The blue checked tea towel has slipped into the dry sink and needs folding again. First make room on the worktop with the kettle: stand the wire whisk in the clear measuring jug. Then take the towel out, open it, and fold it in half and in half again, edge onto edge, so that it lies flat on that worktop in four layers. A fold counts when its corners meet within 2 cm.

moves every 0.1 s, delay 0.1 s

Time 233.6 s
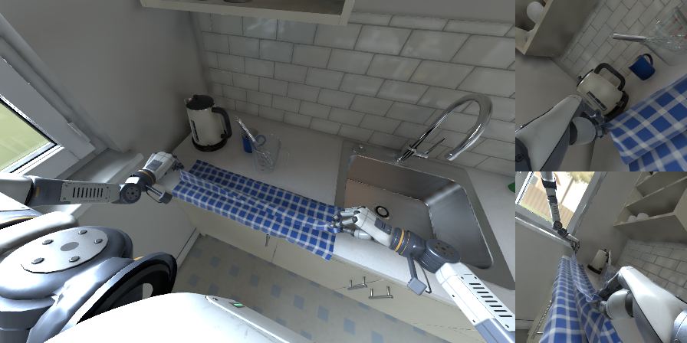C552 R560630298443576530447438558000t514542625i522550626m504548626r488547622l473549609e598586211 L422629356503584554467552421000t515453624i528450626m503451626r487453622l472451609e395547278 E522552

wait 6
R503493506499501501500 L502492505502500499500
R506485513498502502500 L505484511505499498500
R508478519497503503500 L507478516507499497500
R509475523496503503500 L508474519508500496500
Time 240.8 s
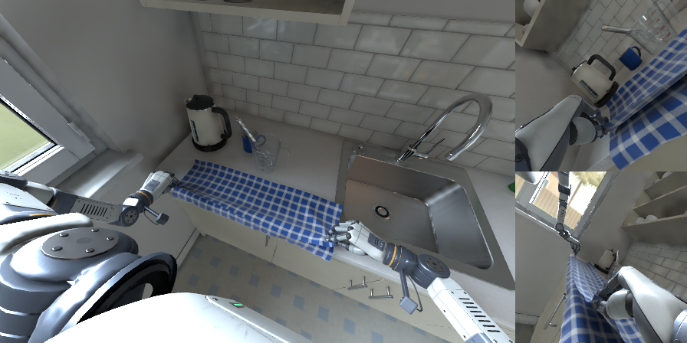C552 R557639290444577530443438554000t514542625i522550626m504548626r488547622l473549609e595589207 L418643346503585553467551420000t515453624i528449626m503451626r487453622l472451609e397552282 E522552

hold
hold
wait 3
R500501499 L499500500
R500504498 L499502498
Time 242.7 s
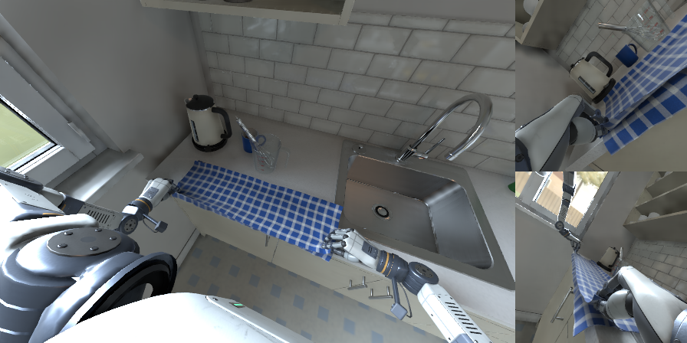C552 R556647287444577530443438554000t514542625i522550626m504548626r488547622l473549609e591593207 L416648342503585553467551420000t515453624i528449626m503451626r487453622l472451609e398556284 E522552

Rt504522490i498488495m500494497r500502500l499502500 Lt502482492i492512495m501505497r500497500l500498500
Rt502507496i499500499m500505499r500508500l498508501 Lt501498498i493502499m501495499r499489501l499493500
Rt501491499i499507499m500513500r499520502l499515501 Lt501515500i494490500m500489499r500486500l500484500
Rt502485500i500516501m501517500r500515501l500517500 Lt501521501i497486500m499482501r500484500l500485500
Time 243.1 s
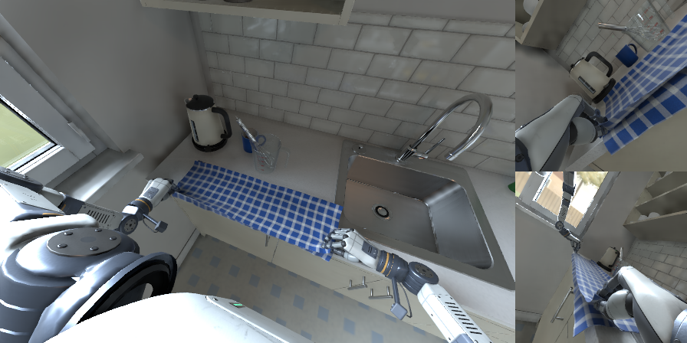C552 R556647287444577530443438554000t513542624i521551626m503549625r488549622l472552610e591593207 L416648342503585553467551420000t514453624i525448626m503450626r487450622l472449609e398556284 E522552

Rt502483501i500518500m501516500r501508499 Lt502522500i498482499m500486499l500490500
Rt501489501i500512500m500508500r501504499l501506499 Lt500512500i499490499m501492500r500493500l501494500
Rt500497500i500503499r500503499 Lt500503500i499498499
Rm500499500
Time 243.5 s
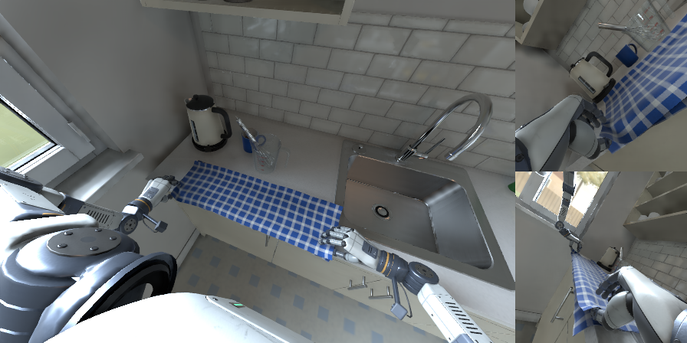C552 R556647287444577530443438554026t515526624i521568626m504567625r488564622l472568610e591593207 L416648342503585553467551420027t515474624i521431626m503433625r487434622l472434609e398556284 E522552

Ri500498500m500499500 Lt500498500m500501500
Rt500501500
hold
hold
R506500497 L495500496
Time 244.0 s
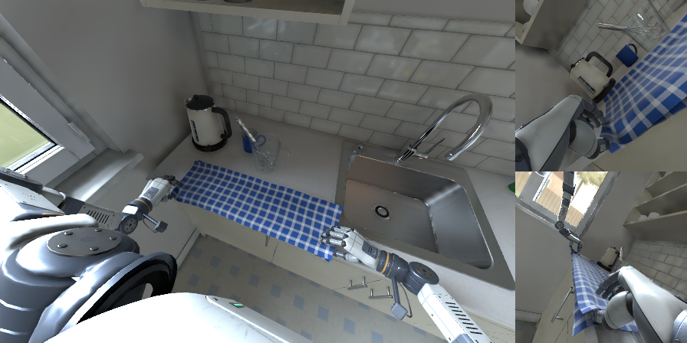C552 R556647287444577530443438554024t515527624i521566625m504567625r488567621l473568609e591593207 L416648342503585553467551420024t515473624i521433625m504434625r487433622l473432609e398556284 E522552

R513499494 L490500492
R516498492501500500500e505493498 L488499491
R515498491502499500500t500494500i500506500m500506500r500507500l500507500 L489497492t500503500i500497500m500497500r500497500l500497500
R514499490503497499500t500485500i500516500m500515500r500513500l501513500 L492488496
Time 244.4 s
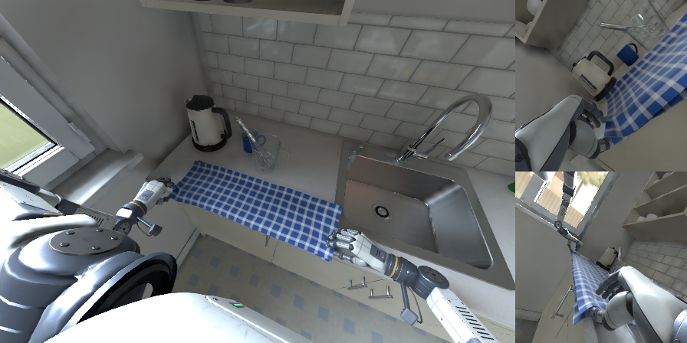C552 R562647284444577531443437553025t515526624i521567625m504567625r487568621l473570609e593591206 L411648338503585553467551420025t515473624i521433625m504433625r487433622l473431609e398555283 E522552

R512500488505494498500t500485500r500513500 L496479499
R512500485509491497500r500510500l500509500 L500468503
R511500485511490497500i500503500l499505500 L503463505
R509500487509491498500m500501500r500502500 L504466506e493475478
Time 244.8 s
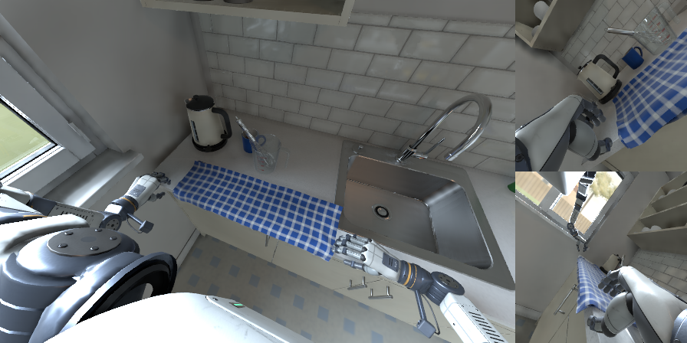C552 R567647279443575533436434540054t515512624i521582625m504581625r487581622l473583610e593590206 L410638339503585553467551420030t515476624i521430625m504431625r487430622l473429609e395548278 E522552

R506500491506494498500 L503476504e495485481
R503500495503497499500 L501488502e498491490
hold
hold
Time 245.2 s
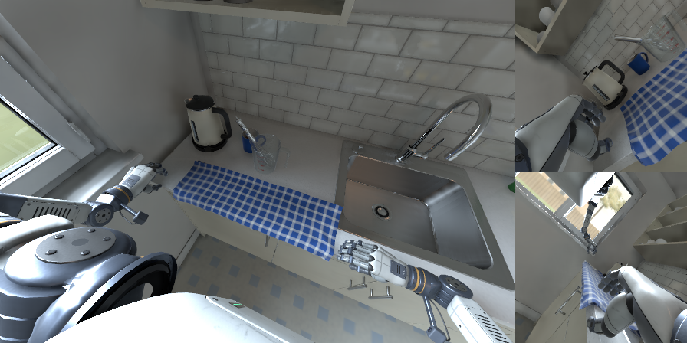C552 R569646276442574534432433530055t515511624i521582625m504582625r487582622l472585610e594590207 L411629340503585553467551420030t515476624i521430625m504431625r487430622l473429609e393540271 E522552

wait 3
L500500500
hold
R500499500e504501497 L500499500e499501495
Re506504494 Le499503491
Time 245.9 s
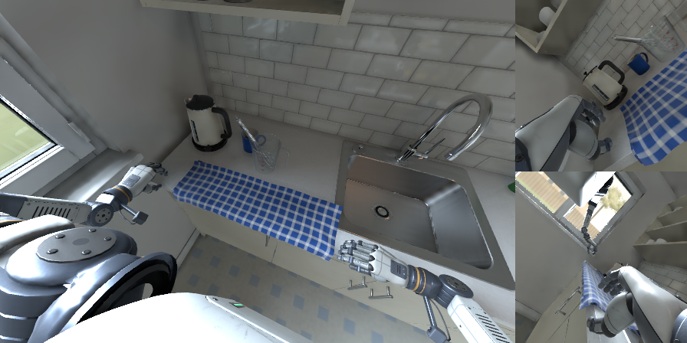C552 R569646276442574534432433530055t515511624i521582625m504582625r487582622l472585610e594590207 L411629340503585553467551420030t515476624i521430625m504431625r487430622l473429609e393540271 E522552

Re506506492 Le499504489
Re506506493 L500499500e499504489
R500500500e506507493 Le500505489
Re505507494 L500500500e500505490
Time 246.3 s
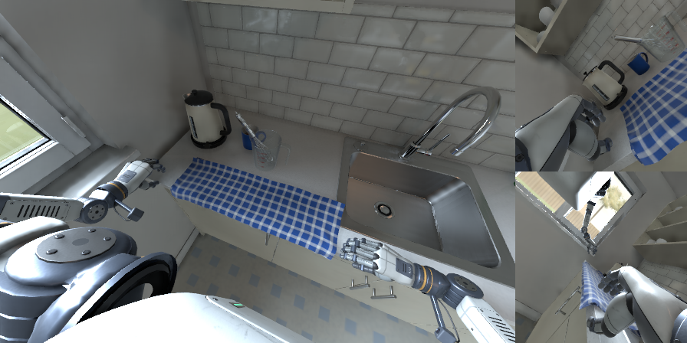C552 R569640276442574534432433530055t515511624i521582625m504582625r487582622l472585610e596586204 L411622340503585553467551420030t515476624i521430625m504431625r487430622l473429609e393535267 E522552

Re504505496 Le500504492
R500500500 L500501500
hold
hold
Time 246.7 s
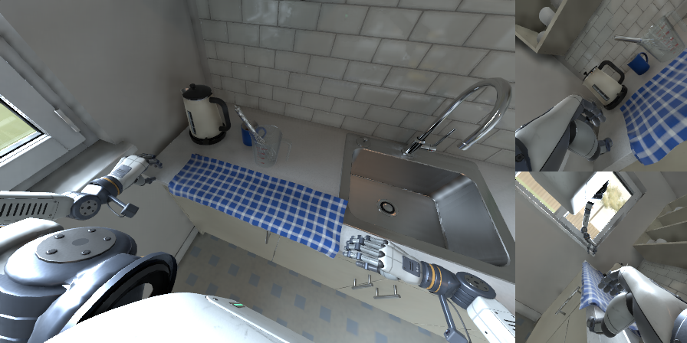C552 R569635276442574534432433530055t515511624i521582625m504582625r487582622l472585610e598583202 L411617340503585553467551420030t515476624i521430625m504431625r487430622l473429609e393532264 E522552

L500500500
hold
hold
hold
Le498504491
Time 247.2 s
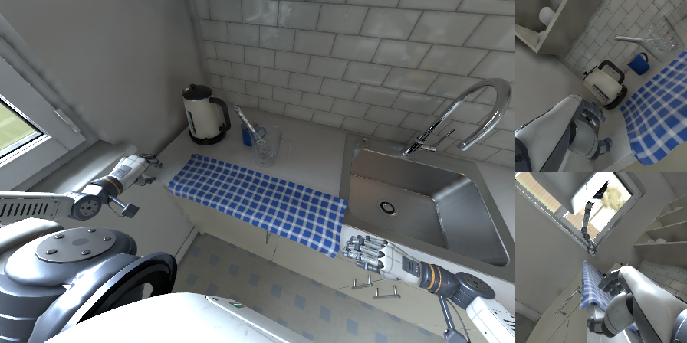C552 R569635276442574534432433530055t515511624i521582625m504582625r487582622l472585610e598583202 L412617340503585553467551420030t515476624i521430625m504431625r487430622l473429609e393532264 E522552

Le497508487
Le497508486
Le498507488
Le498508488
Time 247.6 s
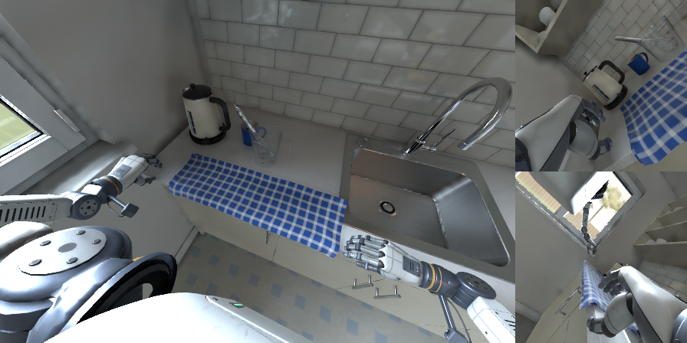C552 R569634276442574534432433530055t515511624i521582625m504582625r487582622l472585610e598583202 L412617340503585553467551420030t515476624i521430625m504431625r487430622l473429609e391535258 E522552

Le498511486
Le498511485
Le499513486
Le499511485
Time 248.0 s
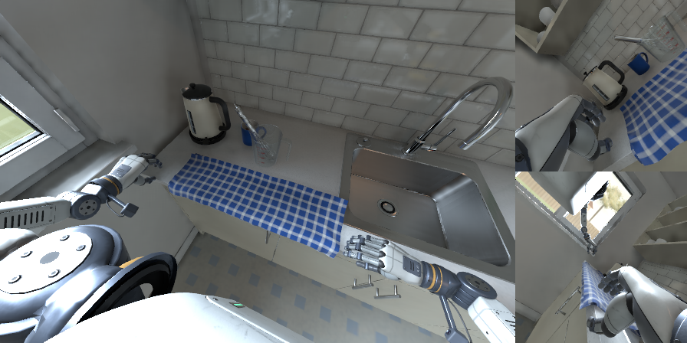C552 R569634276442574534432433530055t515511624i521582625m504582625r487582622l472585610e598583202 L412617340503585553467551420030t515476624i521430625m504431625r487430622l473429609e391539254 E522552

L500500500e500514487
Rt500496500i500504500m500505500r500505500l500504500 L500499500t500501500i500499500m500499500r500499500l500498500e500511488
R500500500501500500500t500495500i500505500l501503500 L509495501497503501500e500504491
R500500499502500500500t500496500l501503500e496502498 L519489502495505501500
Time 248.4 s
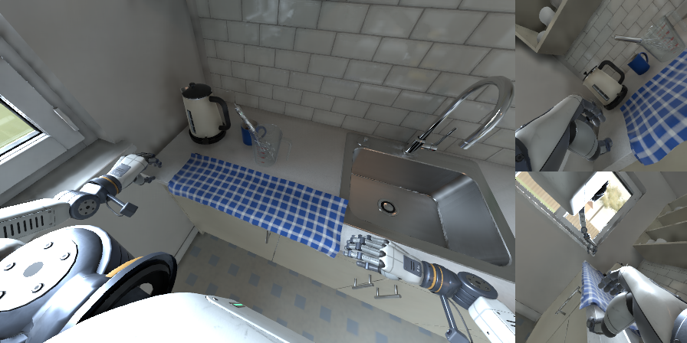C552 R569634276442574534432433530059t515510624i521584625m504584625r487585622l472587610e598583202 L412616340503585552467550420031t515476624i521430625m504430625r487430622l473428609e391544248 E522552

R499501499502501500500l500501500e496506495 L531484504492508501500
R499500498503501500500e496505494 L540479505490511501500
R500500498504501500500 L546476505488512501500e499496511
R499501498504501500500 L548476505488512502500
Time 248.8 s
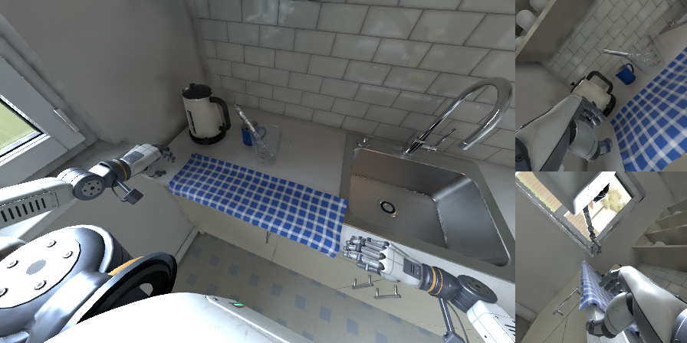C552 R569635275443572539432432527064t515507624i521587625m504586625r487587622l472589609e596585200 L429608342509592537453537420032t515477624i521429625m504430625r487429622l473427609e390542250 E522552

R499501498503501501500 L549477504489513502500
R499500499503501501500e495505496 L549481502490513501500
R498501500504502500500e493507495 L551485501491514501500
R497502500504501500500 L552488499492514501500
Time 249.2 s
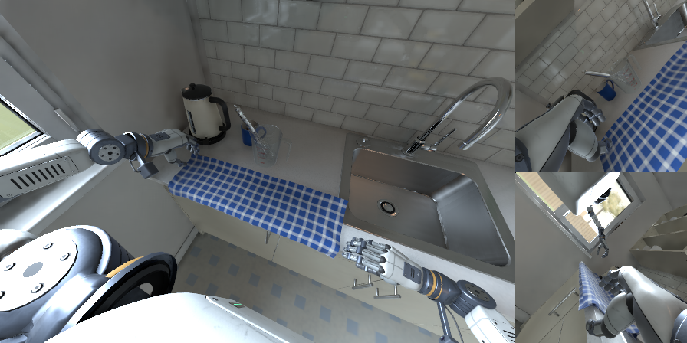C552 R568635275443570544433430525064t515507624i521587625m504586625r487587622l472589609e594586198 L451599342512597520436523426032t515477624i521429625m504430625r487429622l473427609e391544262 E522552

R497503500503501500500 L553491496494514501500
R497503501503501500500 L553495494496515501500
R496504501 L552500492497515501500
R495504502502501500500 L551503490498514501500
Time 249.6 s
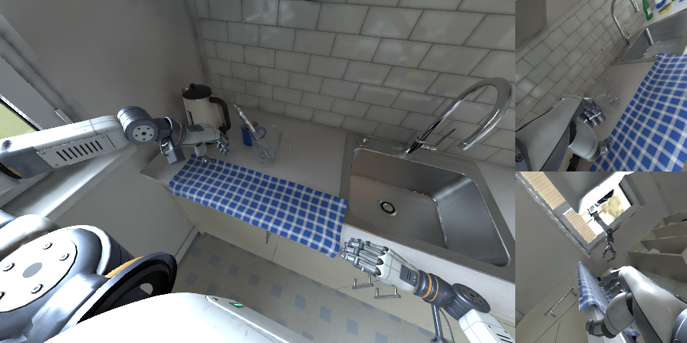C552 R567636275443568547434429523064t515507624i521587625m504586625r487587622l472589609e593588198 L472597339513599511423517439032t515477624i521429625m504430625r487429622l473427609e394545276 E522552

R495504502503501500500 L551505489500514500500
R495504502 L551506488500515500500
R495505502502501501500 L551506488500515500500
R495505502502501501500 L550506489500514500500
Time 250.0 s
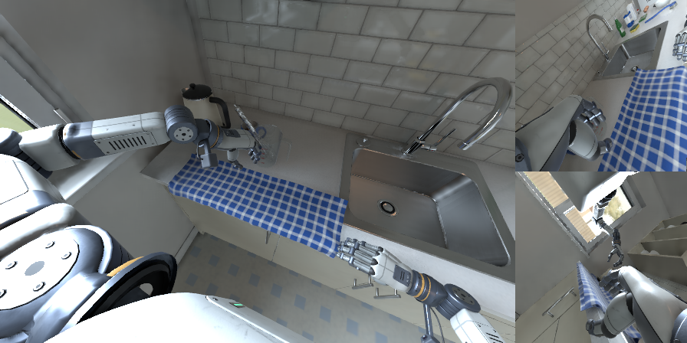C552 R565638276444566550434428521064t515507624i521587625m504586625r487587622l472589609e591590198 L494599334513599507411515458032t515477624i521429625m504430625r487429622l473427609e403549293 E522552

R495504502502501500500 L551506488500514500500e536508535
R495504502502501500500 L551507488500515500500e540506533
R496504502502500500500 L550508488500514500500e541505529
R496504502502500500500 L551509488500513500500
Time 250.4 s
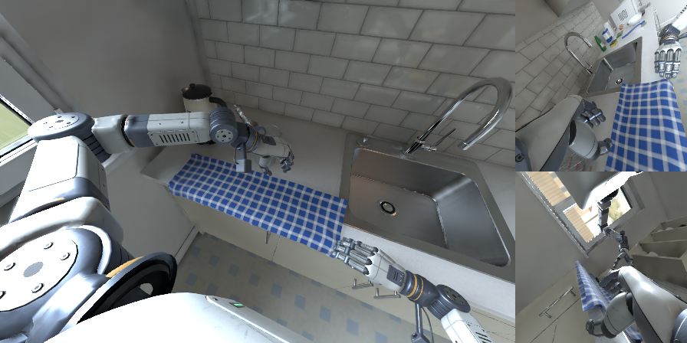C552 R563640277444564553435427519064t515507624i521587625m504586625r487587622l472589609e589592198 L519603328514599503403514481032t515477624i521429625m504430625r487429622l473427609e423553311 E522552

R496504503502501500500 L551511489500513500500
R496504502 L550514490500512500500
R497503502501500500500 L549516491500511499500
R497503502 L549518491500510499500
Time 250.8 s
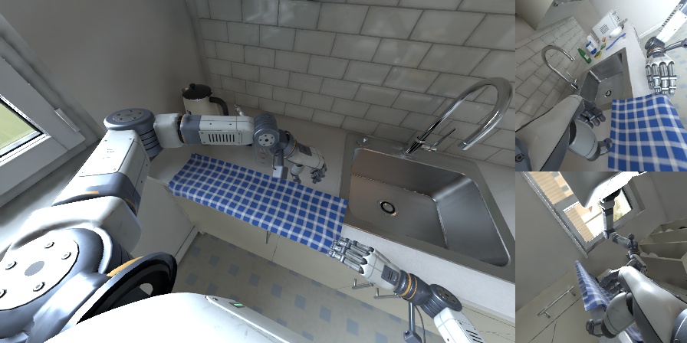C552 R561641278445563555435427518064t515507624i521587625m504586625r487587622l472589609e587594199 L542609323514599500401514499032t515477624i521429625m504430625r487429622l473427609e445558319 E522552

R497502503501500500500 L548520492500509500500
R498502503 L547523493500508500500
R499502502 L544523494501507499500e547513494
R498501502 L543523494501506499500
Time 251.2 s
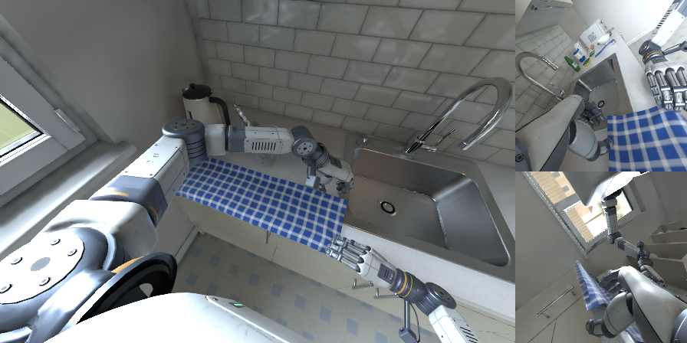C552 R560642279445562555435426518064t515507624i521587625m504586625r487587622l472589609e586595200 L560617320513599498401513511032t515477624i521429625m504430625r487429622l473427609e462563319 E522552

R498501501 L535519495500505500500
R499501501 L524514497500504500500
L513508499
hold
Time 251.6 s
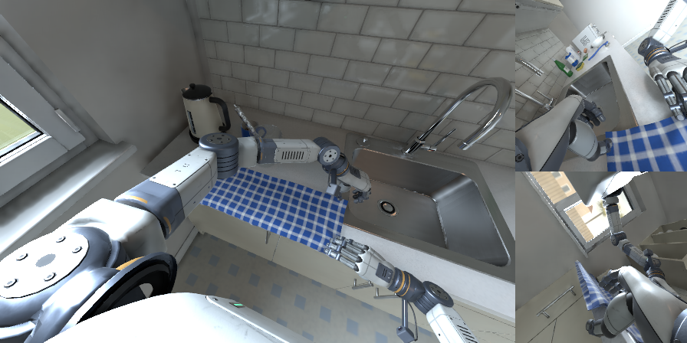C552 R559643280445562555435426517064t515507624i521587625m504586625r487587622l472589609e586596200 L573624317513599497403513518032t515477624i521429625m504430625r487429622l473427609e479568314 E522552

hold
hold
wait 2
L500500501
L500500502
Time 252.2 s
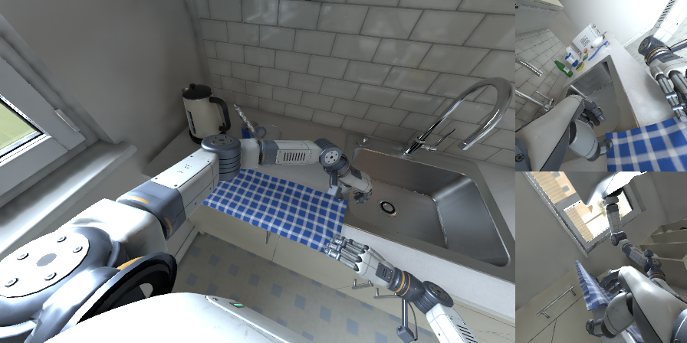C552 R559643280445562555435426517064t515507624i521587625m504586625r487587622l472589609e586596200 L574625317513599497403514518032t515477624i521429625m504430625r487429622l473427609e480569313 E522552

hold
hold
hold
E494504
E474516
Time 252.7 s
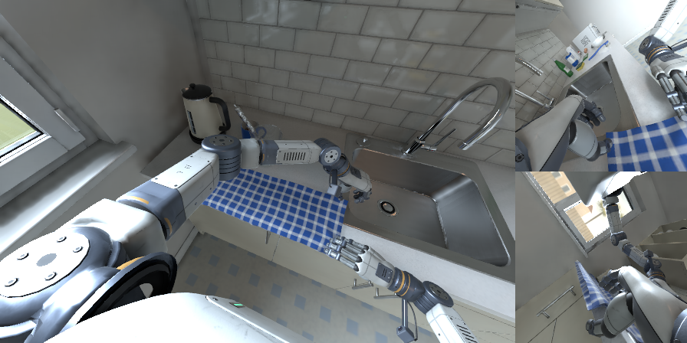C552 R559643280444562555435426517064t515507624i521587625m504586625r487587622l472589609e586596201 L574625318513599497403514518032t515477624i521429625m504430625r487429622l473427609e480569313 E522552

E451530
E439537
E449531
hold
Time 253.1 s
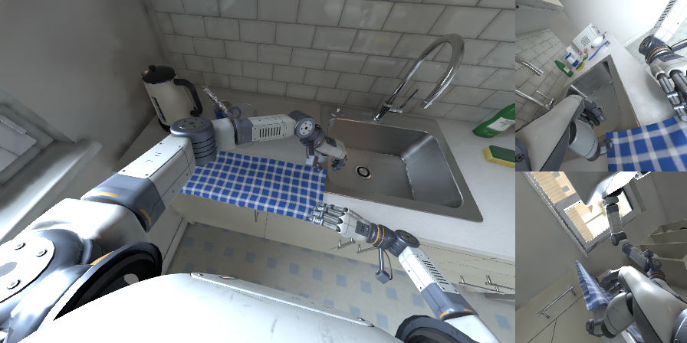C558 R549641293435562543432426504064t515507624i521587625m504586625r487587622l472589609e590593220 L556623332514599500401514499032t515477624i521429625m504430625r487429622l473427609e465566310 E511559

hold
hold
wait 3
R499500500
R493500501 L500502500500502501500
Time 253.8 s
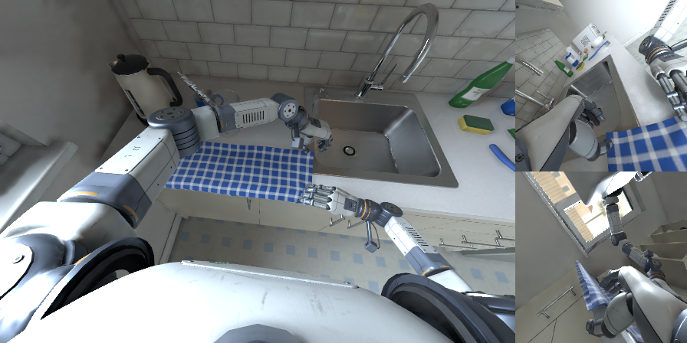C561 R544640297432562539432426500064t515507624i521587625m504586625r487587622l472589609e591593227 L548622337514599501401514492032t515477624i521429625m504430625r487429622l473427609e459566308 E507561

R487500502 L501503500500504502500
R484500502500501501500 L502504500500505502500
R484500502 L502504501500505502500
R484499503499500500500 L501505501500504502500
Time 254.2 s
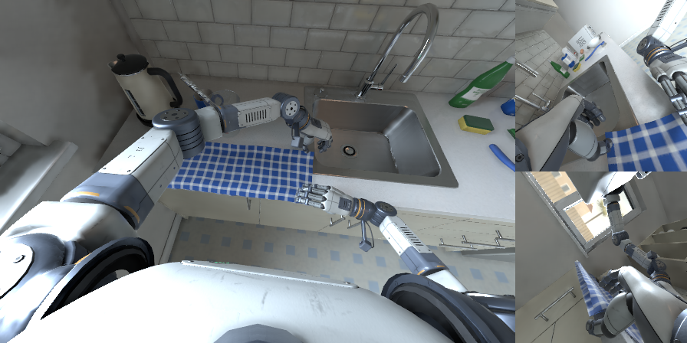C561 R539640298432562539433426500064t515507624i521587625m504586625r487587622l472589609e589595227 L549623337511599500401511497032t515477624i521429625m504430625r487429622l473427609e463566307 E507561

R485497503 L501506500500504502500
R490492503498499501500 L501507500
R496488502496499502500 L501507500
R499486502495499502500 L500508501
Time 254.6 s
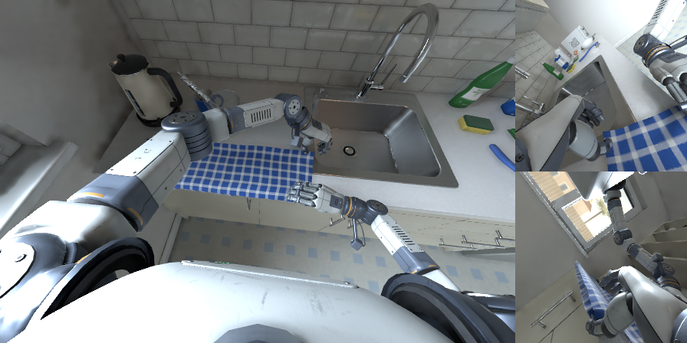C561 R534639299431562537433426501064t515507624i521587625m504586625r487587622l472589609e589595227 L549626337509600499400509502032t515477624i521429625m504430625r487429622l473427609e465567307 E507561

R499486501495498501500 L501508501
R499486501495498501500 L501507500501501500500
R499487501496499502500 L501506500
R500492501 L500504500500500500500
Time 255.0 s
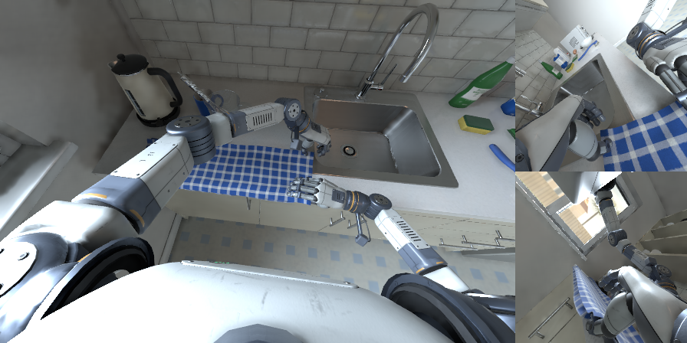C561 R533632299429564531435425506064t515507624i521587625m504586625r487587622l472589609e591593228 L549629337509600500400509502032t515477624i521429625m504430625r487429622l473427609e467569306 E507561

R500497500499500500500
hold
hold
hold
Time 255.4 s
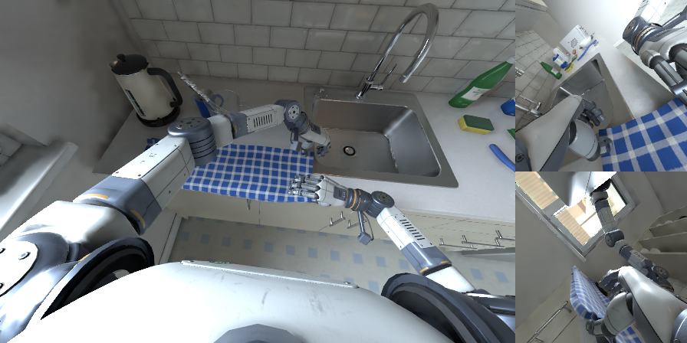C561 R533630299429564529435424507064t515507624i521587625m504586625r487587622l472589609e592592228 L549630337509600500400509503032t515477624i521429625m504430625r487429622l473427609e467569305 E507561

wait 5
R501505498500498500500
R503510495500497500500e500501504
R505511495500497500500e500501504
R508511495500498500500e499501503
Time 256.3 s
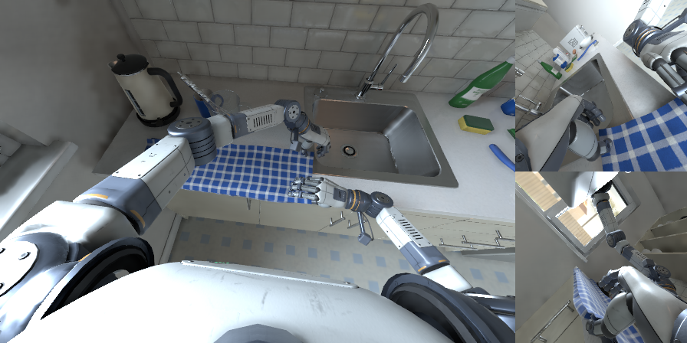C561 R534633298428564527435424505064t515507624i521587625m504586625r487587622l472589609e592592229 L549630337509600500400509502032t515477624i521429625m504430625r487429622l473427609e467569305 E507561

R510510495
R512508497 L500501500
R514504499
R515500501
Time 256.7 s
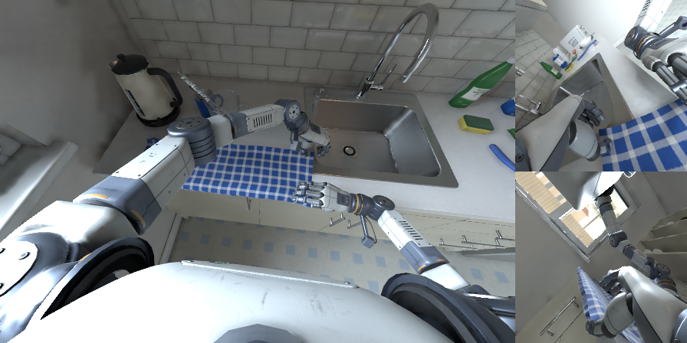C561 R538637296427563526435424504064t515507624i521587625m504586625r487587622l472589609e591593229 L549630338509600500400509502032t515477624i521429625m504430625r487429622l473427609e467569305 E507561

R516497502
R514495503
R509497502
hold
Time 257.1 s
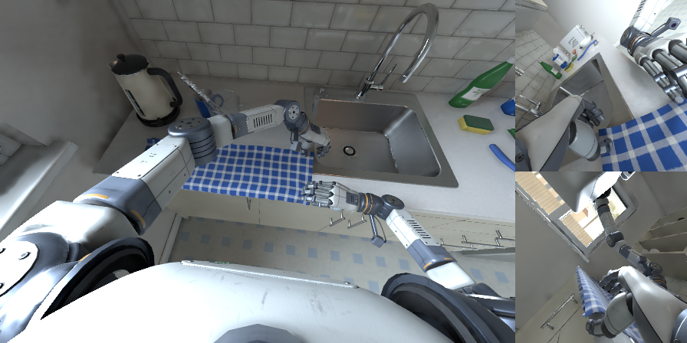C561 R544636297427563526435424504064t515507624i521587625m504586625r487587622l472589609e593591230 L549630338509600500400509502032t515477624i521429625m504430625r487429622l473427609e467570305 E507561

hold
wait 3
R499500500
hold
hold
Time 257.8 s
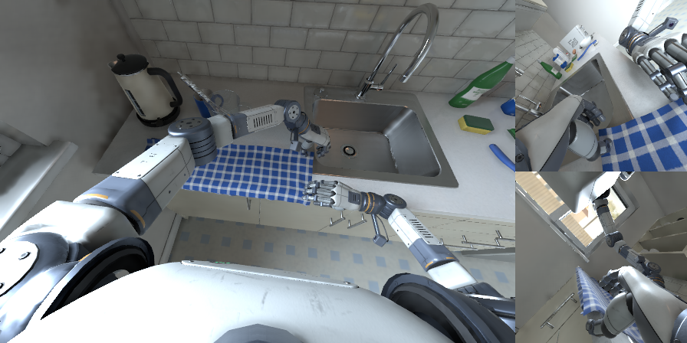C561 R545635297427564526435424504064t515507624i521587625m504586625r487587622l472589609e593591230 L549630338509600500400509502032t515477624i521429625m504430625r487429622l473427609e467570305 E507561

hold
R500499503497498501500
R499498505494496502500
R499497507493494502500
R499497508492494502500
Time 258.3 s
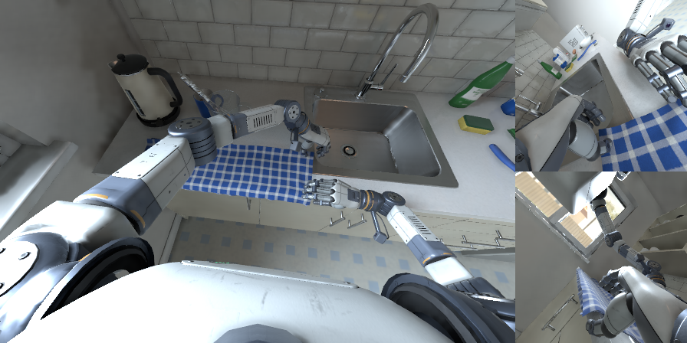C561 R544635298426563521436423506064t515507624i521587625m504586625r487587622l472589609e593592233 L549630338509600500400509502032t515477624i521429625m504430625r487429622l473427609e467570305 E507561

R496498506494496502500
R493501504497498501500
R491502503
R490502503t498501500
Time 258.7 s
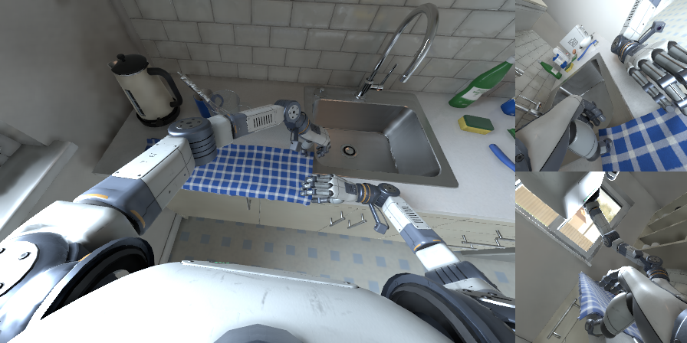C561 R543634300423563511438422509065t517506624i521587625m504586625r487587622l472589609e591593239 L549630338509600500400509502032t515477624i521429625m504430625r487429622l473427609e467569305 E507561

R490502502t497501500
R489503502t496501500
R489502502
R490501502t495501500
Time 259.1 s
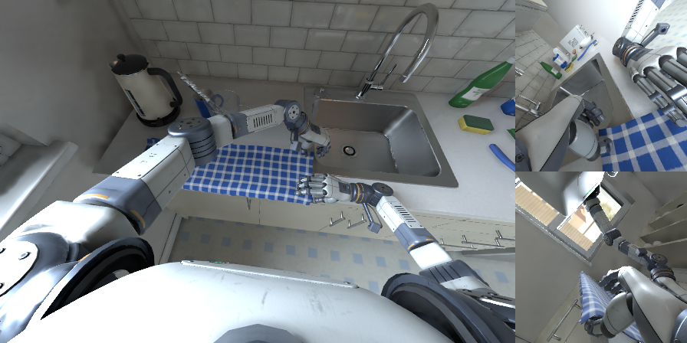C561 R539635300423563511438422509065t517506624i521587625m504586625r487587622l472589609e589594239 L549630338509600500400509502032t515477624i521429625m504430625r487429622l473427609e467570305 E507561

R492497502e502499501
R495493501t495502500
R497490501
R499489500t496503500
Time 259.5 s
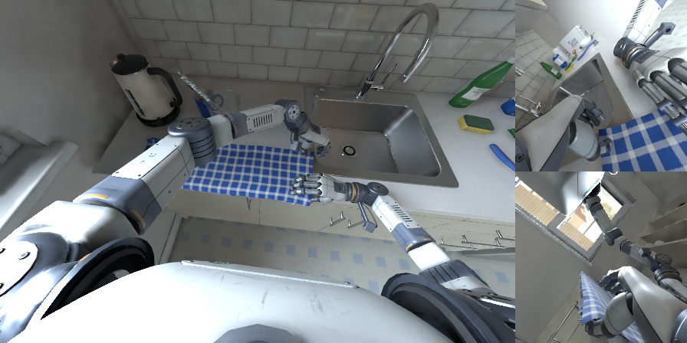C561 R535634300423563511438422509066t515505624i521587625m504586625r487587622l472589609e590594239 L549630338509600500400509503032t515477624i521429625m504430625r487429622l473427609e467569305 E507561

R500489500
R500490500
R499494500
R500498500t498501500
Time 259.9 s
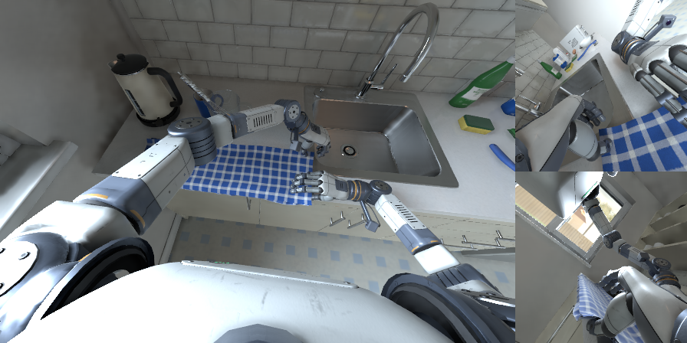C561 R535630300423563511438422509064t514507625i521587625m504586625r487587622l472589609e591593237 L549630338509600500400509503032t515477624i521429625m504430625r487429622l473427609e467569305 E507561

hold
Rt500500499
Rt500499500
Rt501499500
Rt502499500
Rt502499500
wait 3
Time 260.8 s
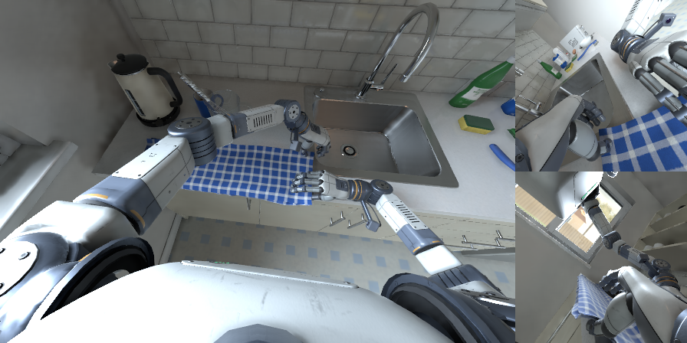C561 R535629300423563511438422509064t515507624i521587625m504586625r487587622l472589609e592592237 L549630338509600500400509502032t515477624i521429625m504430625r487429622l473427609e467569305 E507561

R500501500t500505500i500495500m500495500r500495500l500497500
R501502500
R502502500t500505500i500495500m500495500r500495500l500497500
R502502500t500505500i500495500m500495500r500495500l500496500
R502502500t500504500i500495500m500495500r500495500l500496500
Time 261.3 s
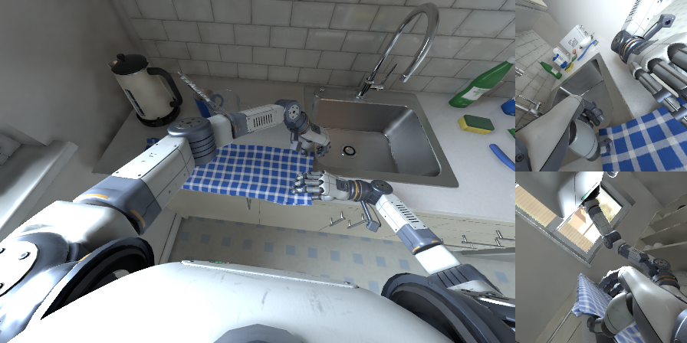C561 R535630300423563511438422509055t515512624i521582625m504581625r487582622l472585609e591593237 L549630338509600500400509502032t515477624i521429625m504430625r487429622l473427609e467569305 E507561

R501502499t500504500i500495500m500495500r500495500l500496500
R501502499t500504500i500495500m500495500r500495500l500497500
R502503500t500504500i500495500m500495500r500495500l500497500
R502503500t500504500i500495500m500495500r500495500l500496500
